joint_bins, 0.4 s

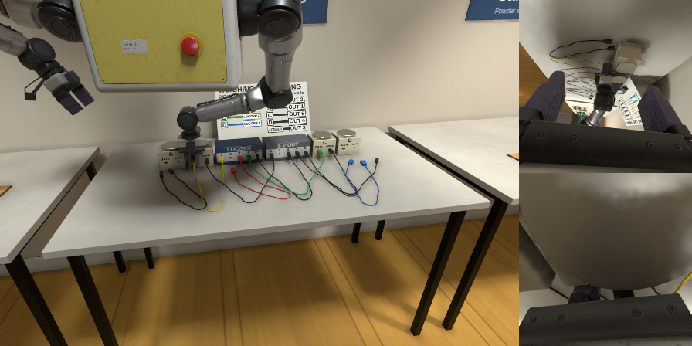R joints 51 6 -104 93 49 -77 86, 316 71 780, 0 0 -100, 18 -98 0, 17. L joints 39 111 -76 140 105 -38 -66, 223 385 1030, 8 -46 -88, 99 17 0, 94. Torso joints 431. Base. Camera -706 -210 1270, 88 3 -47, 2 -100 -2

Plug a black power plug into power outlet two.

128 128 128 127 128 128 128 86 128 128 128 128 129 128 128 255 128 128 128 128
